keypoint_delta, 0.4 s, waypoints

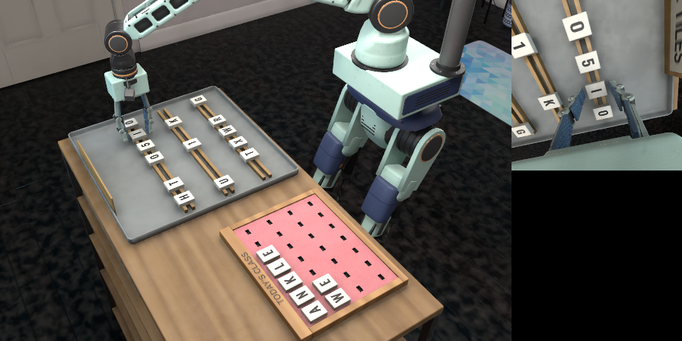R -341 915 1220, 0 100 0, -86 0 -52, 58. Base. Camera 957, -1 66 75, 100 1 0

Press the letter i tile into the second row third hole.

R499500501478500484526500512 B499500500
